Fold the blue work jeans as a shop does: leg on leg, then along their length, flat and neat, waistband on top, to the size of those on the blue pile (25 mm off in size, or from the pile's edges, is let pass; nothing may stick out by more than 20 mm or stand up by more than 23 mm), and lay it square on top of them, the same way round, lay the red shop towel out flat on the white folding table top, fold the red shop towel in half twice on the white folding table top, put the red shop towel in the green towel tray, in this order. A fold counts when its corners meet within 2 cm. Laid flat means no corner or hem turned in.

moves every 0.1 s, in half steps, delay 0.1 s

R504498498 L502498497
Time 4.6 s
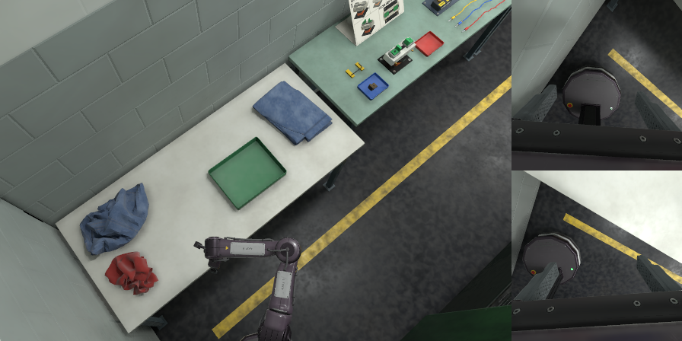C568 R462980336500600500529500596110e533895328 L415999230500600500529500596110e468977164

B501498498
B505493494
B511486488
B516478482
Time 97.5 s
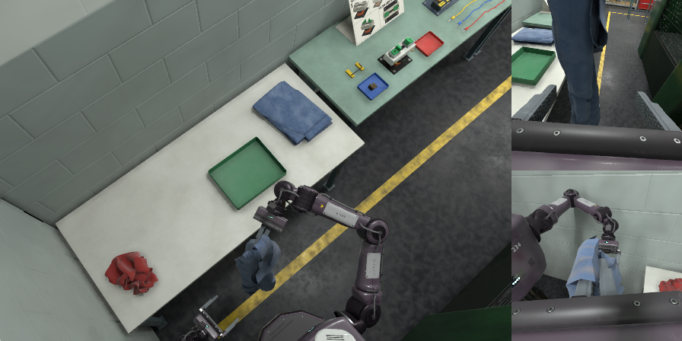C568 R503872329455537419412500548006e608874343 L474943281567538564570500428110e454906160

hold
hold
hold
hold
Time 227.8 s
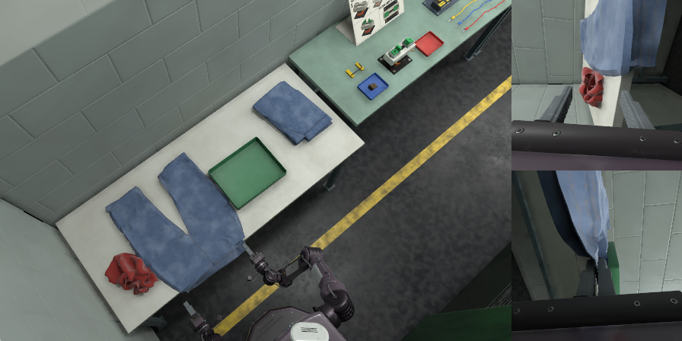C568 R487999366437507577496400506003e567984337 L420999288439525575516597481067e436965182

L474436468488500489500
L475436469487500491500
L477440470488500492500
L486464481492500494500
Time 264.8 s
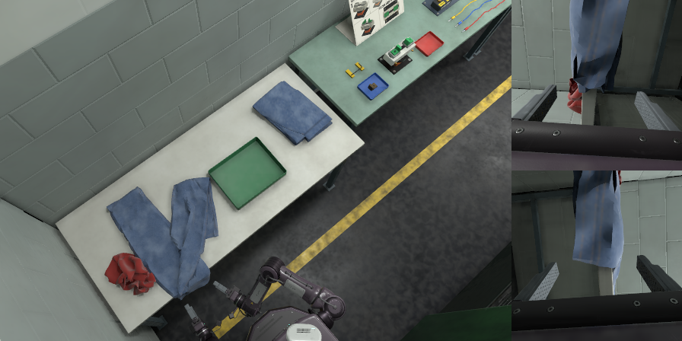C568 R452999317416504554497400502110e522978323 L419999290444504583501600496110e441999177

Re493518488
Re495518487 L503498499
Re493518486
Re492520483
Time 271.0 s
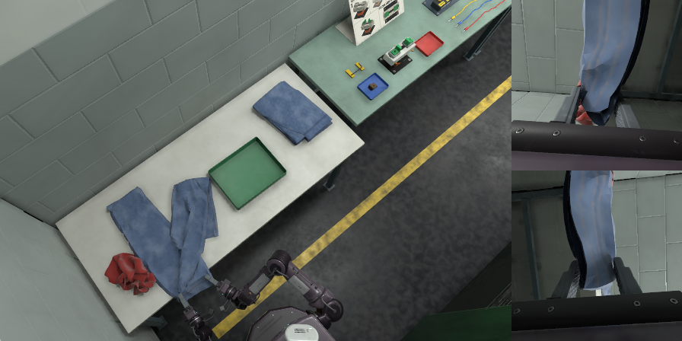C568 R441999324416504554497400502043e530974331 L410999302444503583503600498041e436999176

R505486496 L505488496
R505488496 L504488498
R504492498
R503494499 L504496501499500502505
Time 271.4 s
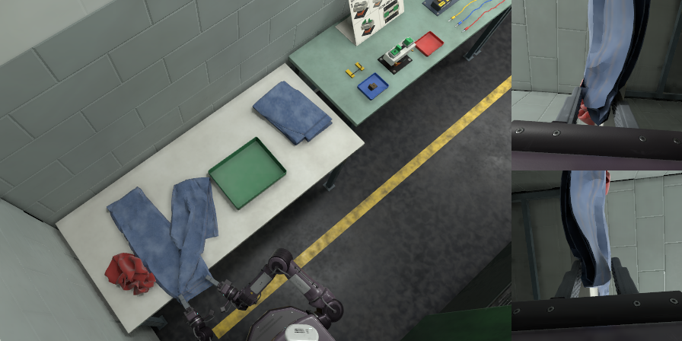C568 R442999324416504554497400502040e531974332 L411999301444503583503600498041e436999176

R502496501
R502498501500500500505 L503498499500500500497
hold
hold
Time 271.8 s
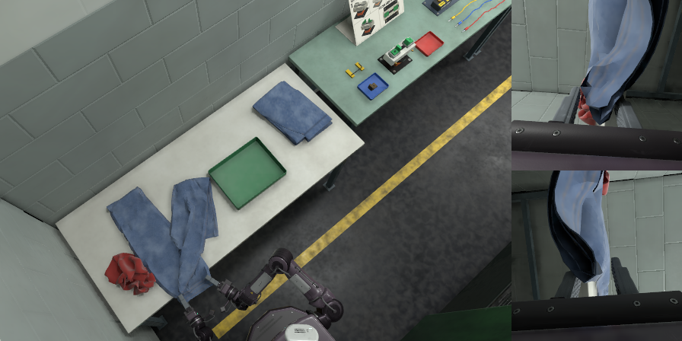C568 R442999324416504554497400502040e532973332 L411999301444504583502600497046e436999176

hold
R503498499500500500497
hold
hold
R503500499499500502477 L503498499500500500480
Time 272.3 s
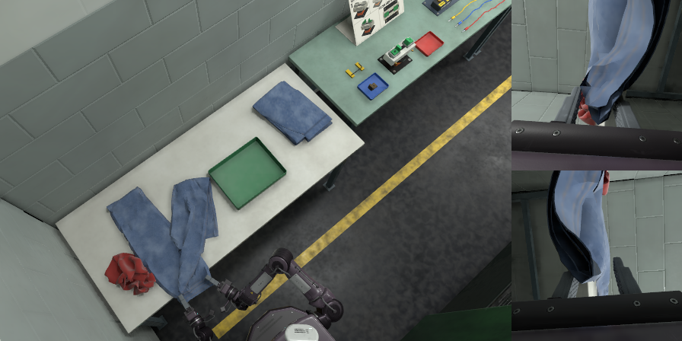C568 R442999324416504554497400502042e532973332 L411999301444504583502600497043e436999175

R503502499499500502468 L502502501500500500467
R503506499502500501500 L502506501
R504510501502500501493 L502510501500500500493
R504512501500500500495 L502510501500500500495
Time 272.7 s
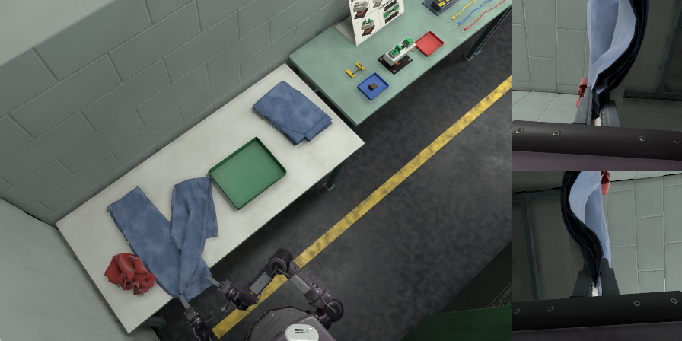C568 R442999324416503554497400502007e531974331 L411999302444504583503600497009e436999176

R504512498 L503510499
R504510498 L504508498
R503506499 L504506498
R502502501
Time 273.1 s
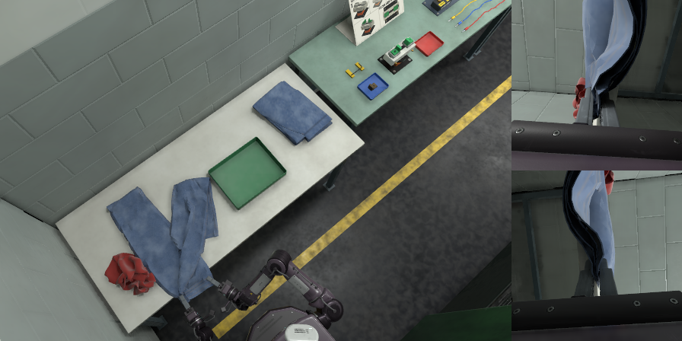C568 R443999324416504554497400502006e530975330 L411999301444504583503600497008e437999176

hold
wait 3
R503496499
R503492499 L503492499
R503486499e498490496 L503486499e496486502
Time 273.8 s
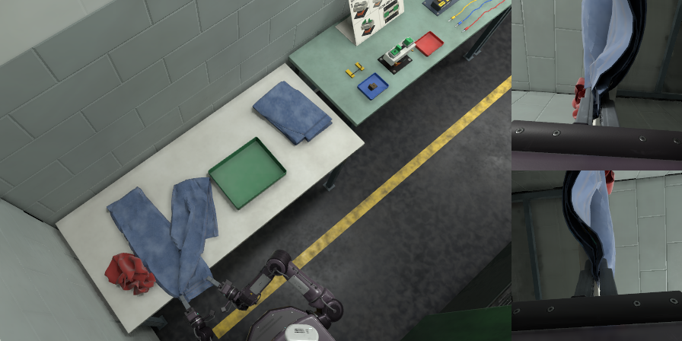C568 R443999324416504554497400502006e530975330 L411999301444504583503600497008e437999176

R503478499e496480495 L502478501e497478505
R501472498e497474498 L502472501e498474503
R502468501e498470499 L503468499e499470502
R502462501e498464499 L503460499e500464500
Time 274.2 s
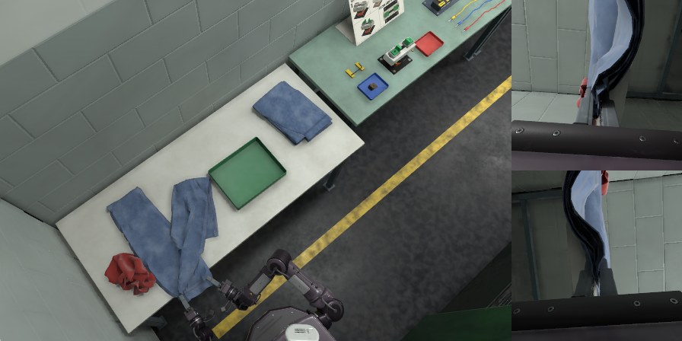C568 R442999324416504554497400502006e530971330 L411999302444504583503600497008e436999177

R503456499e498458499 L503454499e500460500
R504450498e500456500 L503450499e500456500
R504446498e502454501 L503446499e498452499
R503446499e502454501 L504446498e498452499
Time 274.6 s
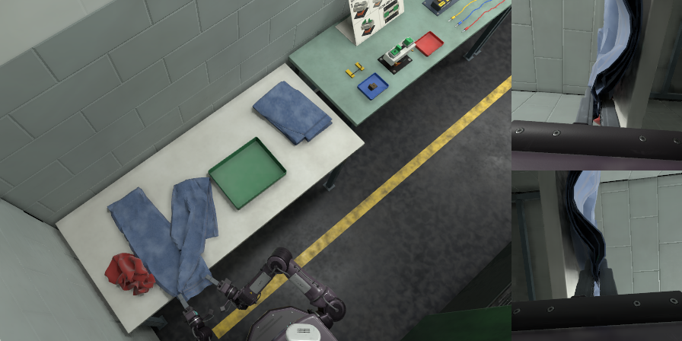C568 R442999324416504554497400502006e530962330 L411999302444504583503600497008e436999176

R504450501e500456500 L504452498e499456502
R503456499e498458499 L503456499e499460502
R503458499e497460498 L503458499e501462503
R503458499e497460498 L503458499e501462503
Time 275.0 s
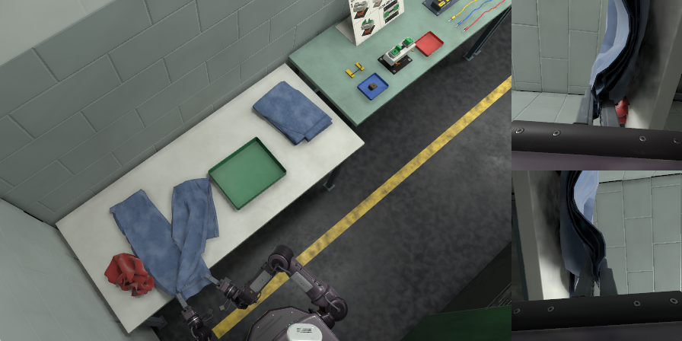C568 R442999324416504554497400503006e531952331 L411999302444504583503600497008e436992176

R504454498e498458499 L503452499e499458502
R504456498e497458498 L503454499e499458502
R503456499e498458496 L504456498e499460502
R503454499e498458499 L504456498e499460502
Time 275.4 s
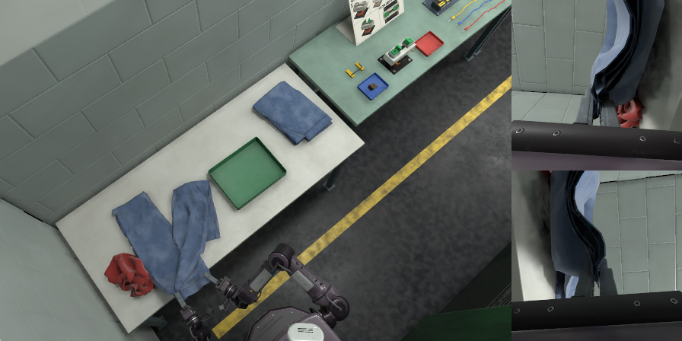C568 R442999324416504554497400503006e530940331 L411999301444504583503600497008e436980176

R503456499e498460499 L503456499e499460502
R504456501e498460499 L503454499e499460502
R506456499e498460499 L503456499e499462502
R504456498e498460499 L503458499e499462502
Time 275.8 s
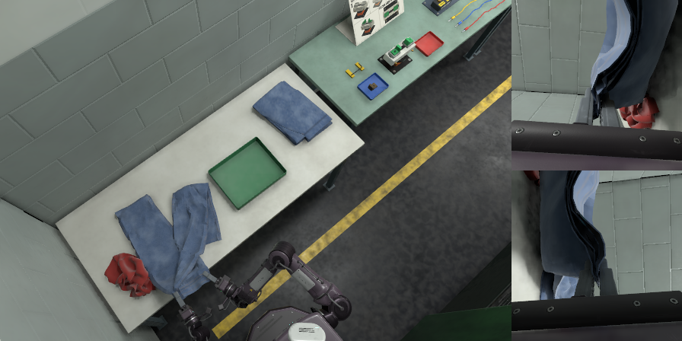C568 R442999324416504554497400503006e530933331 L411999302444504583503600497008e436973176

R503460499e497462498 L504460498e501462503
R503456499e497460498 L504454498e499460502
R503456499e498460496 L503456499e499462502
R504458498e498462499 L503458499e499464502
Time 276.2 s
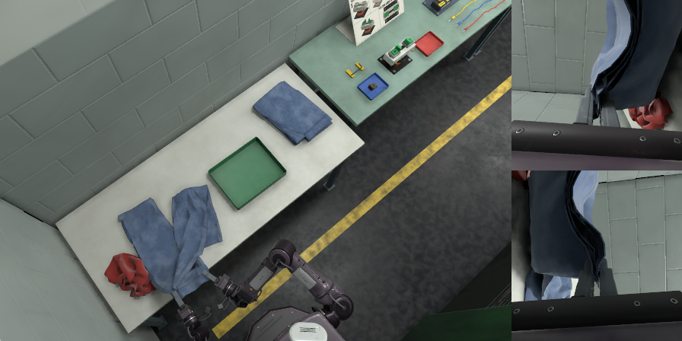C568 R442995324416504554497400503006e530924331 L411995301444504583503600497008e436963176

R506460499e498462499 L503458499e501464503
R504456501e497460498 L506456499e501460503
R503456499e496458495 L504458498e501460503
R503456499e497458498 L503456499e501460503
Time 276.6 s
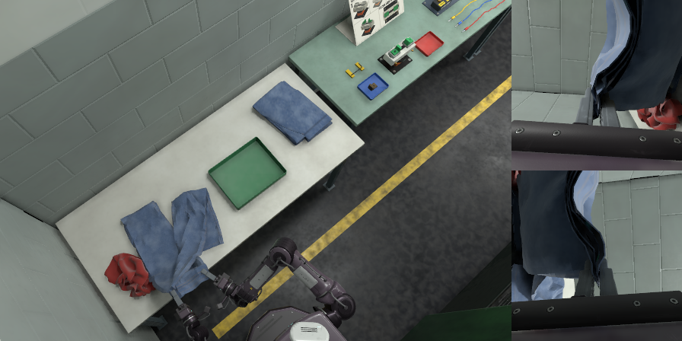C568 R442986324416504554497400503006e531915331 L411986302444504583503600497008e436955176

R503452499e498456499 L503450499e499458502
R504456501e497458498 L504454498e499460502
R506458499e497460498 L504458498e499462502
R504454498e498460499 L506456499e499460502
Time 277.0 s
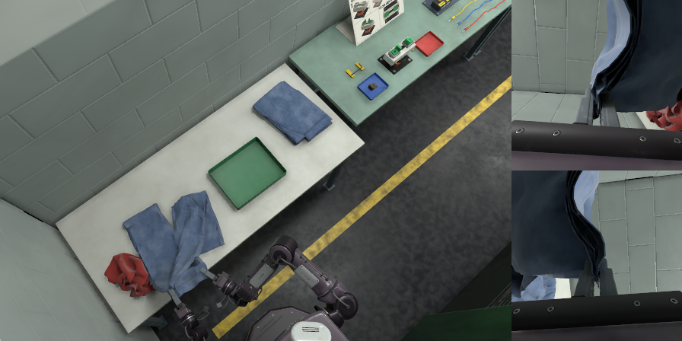C568 R442977324416504554497400503006e530905331 L411976301444504583503600497008e436945176

R503454499e498460499 L504454501e499460502
R504458501e497460498 L503458499e501462503
R504456501e497458498 L503454499e499460502
R504456498e497460498 L504454498e499460502
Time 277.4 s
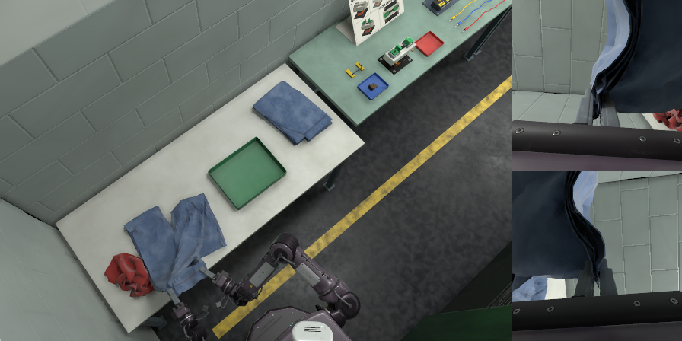C568 R442967324416504554497400503006e530896331 L411967302444504583503600497008e436936176

R504458498e497462498 L504458498e499462502
R504460498e497462498 L504460498e501464503
R503456499e497460498 L503456499e501460503
R504456501e496458495 L506456499e499460504
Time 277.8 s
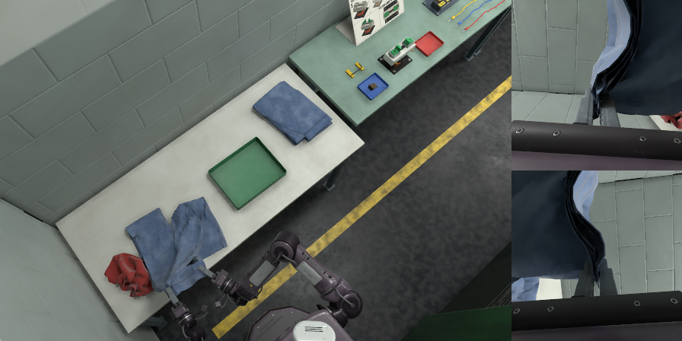C568 R442958324416504554497400503006e530887331 L411958301444504583503600497008e436927176

R506462499e495462494 L506460499e499464504
R504468498e493466493 L506466499e499468504
R503474499e495474497 L503474499e499476504
R504480501 L503480499
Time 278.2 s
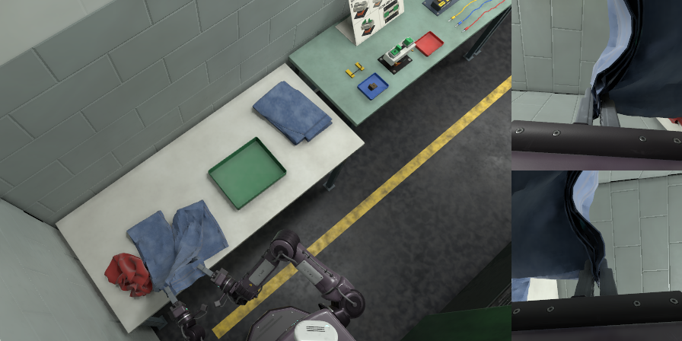C568 R442951324416504554497400502006e530878330 L411950302444504583503600497008e436918176

R504486501e498490499 L504486498e499492502
L504490498
hold
hold
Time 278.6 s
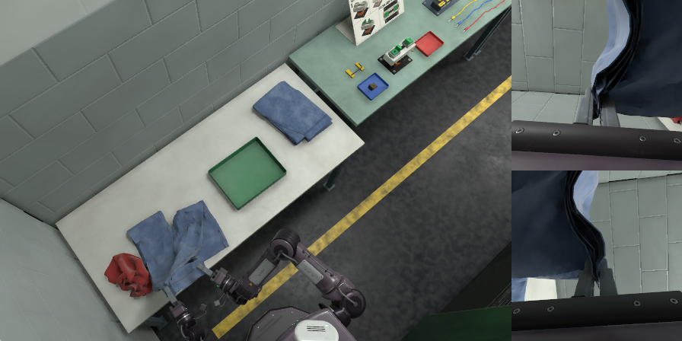C568 R442949324416504554497400503006e530876330 L411949301444504583503600497008e436915176

hold
hold
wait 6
R512472515497500498500 L512470515497500498500
R519446530493500493500 L520446531492500494500
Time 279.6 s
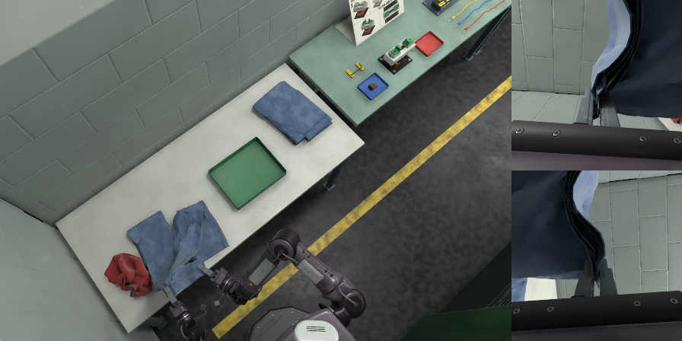C568 R442949324416505554497400503006e532874332 L411948302444505582503600496008e436915177

R522434539491500492500 L526436540490500493500
R524434540490500493500 L527438542490500493500
R521436541490500493500 L521438541490500493500
R519438540491500492500e561454520 L519440537490500493500
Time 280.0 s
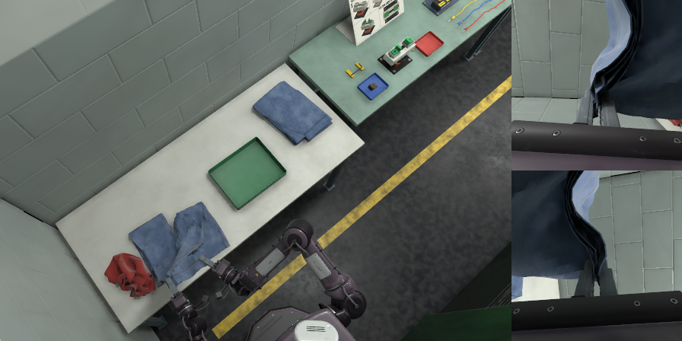C568 R446936332416512553491401509006e542864338 L415936310444513582508599490008e434913179

R520436538491500492500 L520440535490502493500
R523436537491500492500 L521438536490502490500
R523438537491500492500e565468508 L521436536490500490500
R521438536490500493500 L520436538490500493500
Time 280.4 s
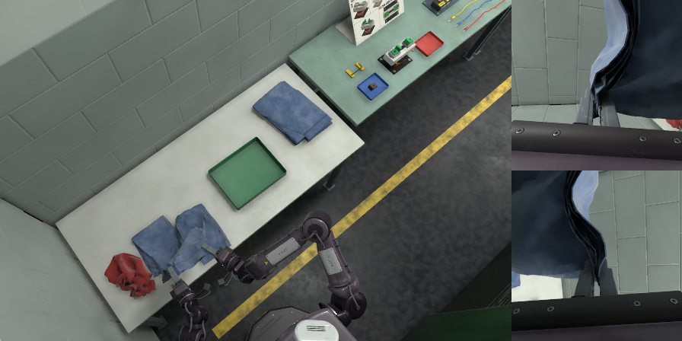C568 R449923341417522552485403516006e558855342 L418923319446522581514597483008e431912185

R520436538490502493500 L520440535488500492500e486516592
R517432538491500492500 L518440534488500492500
R520430535491500492500 L519438530488500492500
R522430532492500494500e552482492 L522436525488500492500
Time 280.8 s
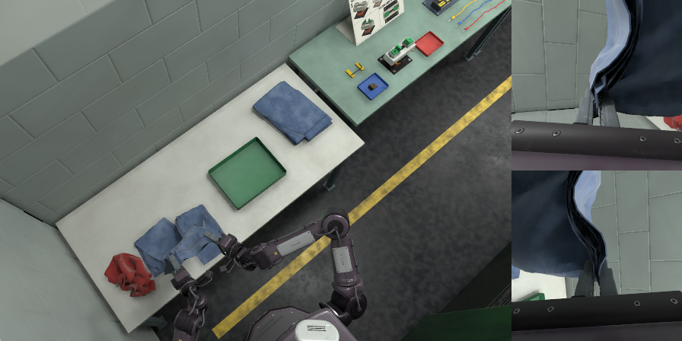C568 R453909350419531550479405524006e572849343 L422909327447531579520595476008e428915204

R523426527495500497500 L521430522e499464605
R523422523 L520424521496500499500e492432572
R518420520 L518422517e493416553
R513420516 L519420515e495408540
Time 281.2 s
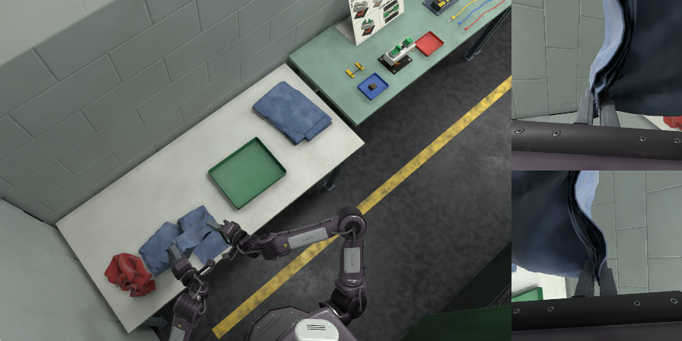C568 R458891357420535548476407528006e585844341 L426892334449537577523593471008e427903228

R513418513 L517420514e496398524
R513416513 L517420511e503392509
R514416512 L517420511e510400507
R515416513 L517416511e518412510
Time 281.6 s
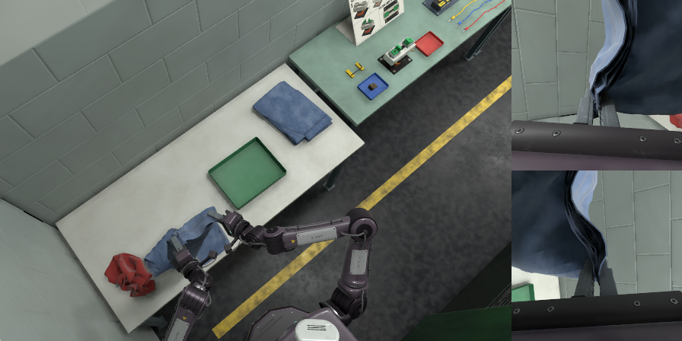C568 R459876360420535548476407528006e590841338 L429877337448537577523593470008e427885231

R517412514 L520410513e523416513
R517416514 L517412514e527424514
R516414516 L516412516e534424511
R513416516 L516414516e538426509
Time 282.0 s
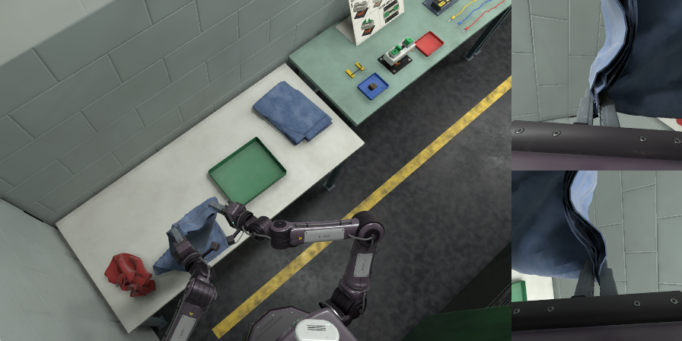C568 R462857364420535549476407528006e593838335 L432859341448538577523593470008e432866233

R514416515 L514414515e542428506
R514424512 L514424512e543436505
R509454504 L511452505
R504484498
